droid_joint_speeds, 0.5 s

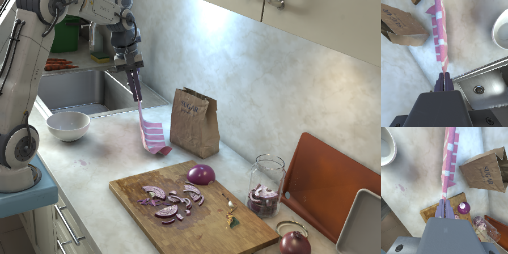R joints -28 17 97 -13 58 -31, 696 -19 225, 21 -10 -97, 88 -41 24, 2. L joints 6 28 79 8 61 -124, 805 212 226, 21 -10 -97, -88 41 -24, 2. Torso joints 755. Camera 106 -1168 780, 51 73 -45, 84 -54 8

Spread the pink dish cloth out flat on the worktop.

[-0.21, 0.08, 0.47, 0.15, -0.41, 0.17, 0.99, 0.13, -0.04, 0.64, -0.08, -0.41, -0.12, 0.99, 0.000]
